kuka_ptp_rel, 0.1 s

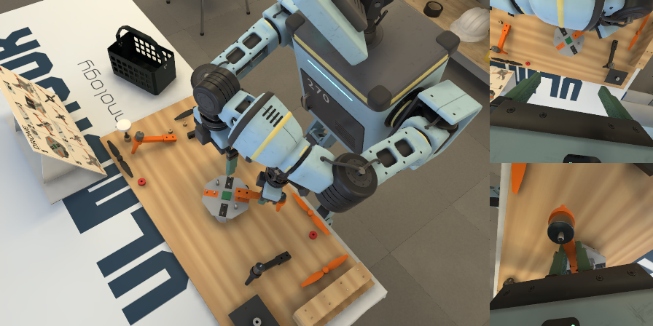R joints 95 0 -99 101 66 -94 -30, 358 49 852, 15 -14 -98, 73 69 1, 17. L joints 122 7 -77 76 -83 107 -109, 499 -1 1144, 0 0 -100, 0 100 0, 110. Torso joints 453. Base. Camera 815 453 1946, -37 -41 -83, -81 59 7

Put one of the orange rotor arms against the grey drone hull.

R: PTP_REL {A1 -0.12, A2 -0.19, A3 -0.25, A4 -0.30, A5 -0.13, A6 0.02, A7 -0.28}
R: GRIP(0.3)
